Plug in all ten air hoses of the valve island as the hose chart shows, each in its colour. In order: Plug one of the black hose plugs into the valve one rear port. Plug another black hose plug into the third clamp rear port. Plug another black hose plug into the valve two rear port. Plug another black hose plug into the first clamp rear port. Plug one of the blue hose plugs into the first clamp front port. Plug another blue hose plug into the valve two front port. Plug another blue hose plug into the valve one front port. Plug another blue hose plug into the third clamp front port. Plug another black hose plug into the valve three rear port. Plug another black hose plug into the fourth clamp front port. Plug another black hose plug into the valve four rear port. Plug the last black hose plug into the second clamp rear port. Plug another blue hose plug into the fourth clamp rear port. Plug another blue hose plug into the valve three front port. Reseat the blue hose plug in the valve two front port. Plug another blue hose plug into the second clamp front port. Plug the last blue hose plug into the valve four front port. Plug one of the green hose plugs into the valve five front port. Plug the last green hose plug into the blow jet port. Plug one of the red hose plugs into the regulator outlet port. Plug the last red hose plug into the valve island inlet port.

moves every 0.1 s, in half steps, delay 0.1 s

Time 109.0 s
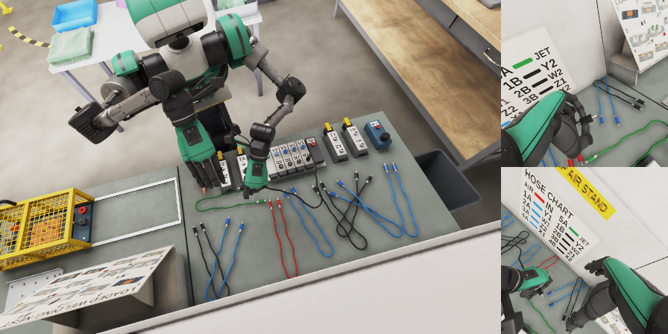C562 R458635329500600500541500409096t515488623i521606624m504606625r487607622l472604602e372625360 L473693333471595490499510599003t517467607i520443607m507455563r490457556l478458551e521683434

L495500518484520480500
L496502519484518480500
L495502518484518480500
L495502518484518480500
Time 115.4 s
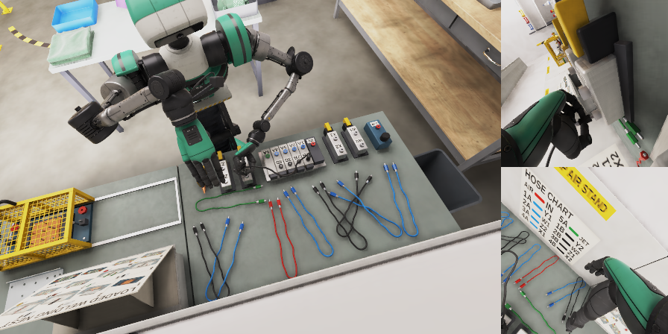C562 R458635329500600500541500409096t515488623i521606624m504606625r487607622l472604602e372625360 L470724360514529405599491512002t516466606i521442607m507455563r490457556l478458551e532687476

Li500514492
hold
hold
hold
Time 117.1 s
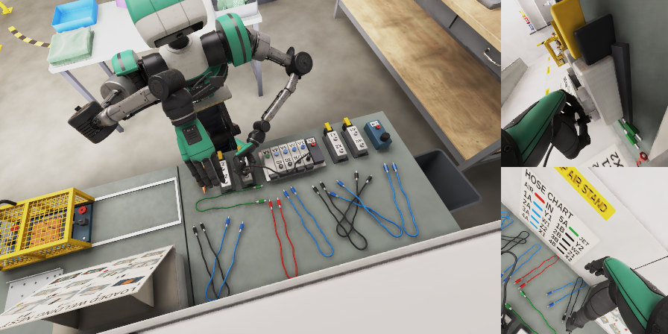C562 R458635329500600500541500409096t515488623i521606624m504606625r487607622l472604602e372625360 L470725360514528405599491512001t513465605i519443607m507455563r490457556l478458551e532688476

L503522501
hold
L504522499
hold
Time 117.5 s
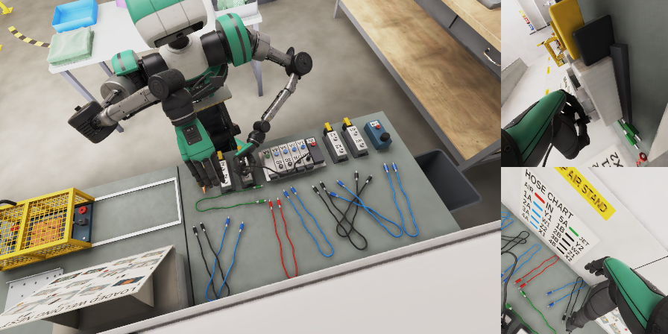C562 R458635329500600500541500409096t515488623i521606624m504606625r487607622l472604602e372625360 L470725360514528405599491512001t512465605i519443607m507455563r490457556l478458551e532688476

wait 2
L506522501
L507522500
L508522502
L510520500
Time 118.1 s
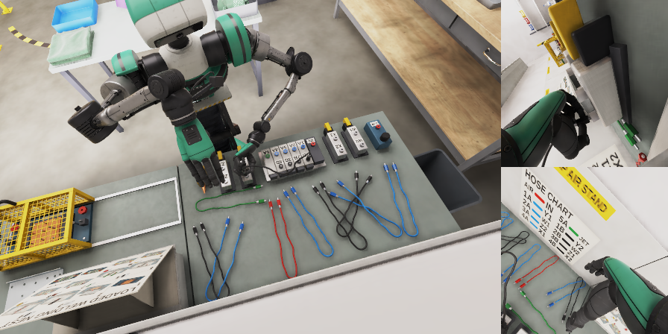C562 R458635329500600500541499409096t515488623i521606624m504606625r487607622l472604602e372625360 L470725360514528405599491512001t512465605i519443607m507455563r490457556l478458551e532688476

hold
L509522499
hold
hold
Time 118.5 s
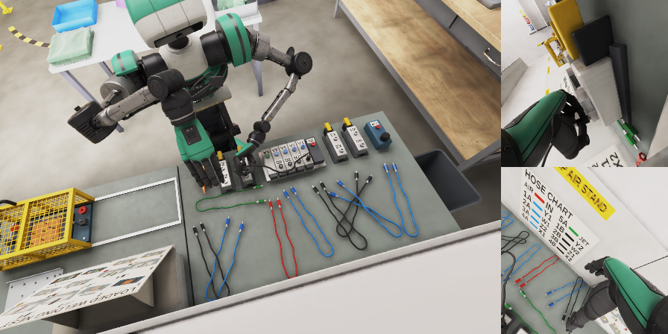C562 R458634329500600500541499409096t515488623i521606624m504606625r487607622l472604602e372625360 L470725360514528405599492512001t512465605i519443607m507455563r490457556l478458551e532688476

hold
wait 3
L508518502
L508514502501498504500
L509508499500500507500
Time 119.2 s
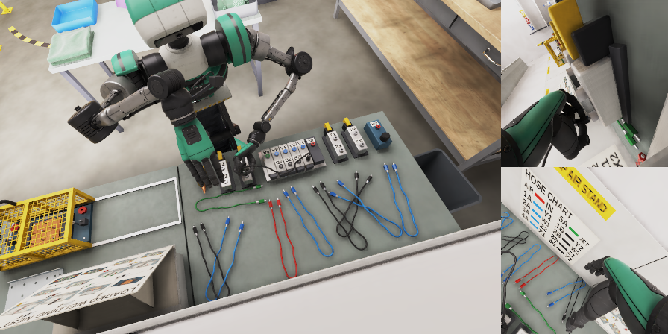C562 R458635329500600500541499409096t515488623i521606624m504606625r487607622l472604602e372625360 L470725360514528405599492512001t513465605i518443607m507455563r490457556l478458551e532688477

L509506499498500508500
L509506499498500508500
L506506501498498508500
L504504499500500507500t505484491i503516491
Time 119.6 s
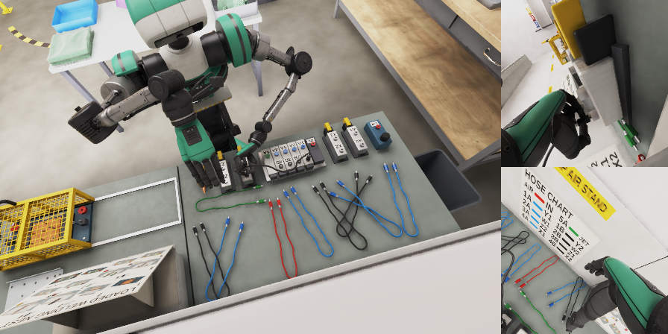C562 R458635329500600500541500409096t515488623i521606624m504606625r487607622l472604602e372625360 L470725360512528405599499512002t514465606i518443607m507455563r490457556l478458551e531689478

hold
hold
hold
hold
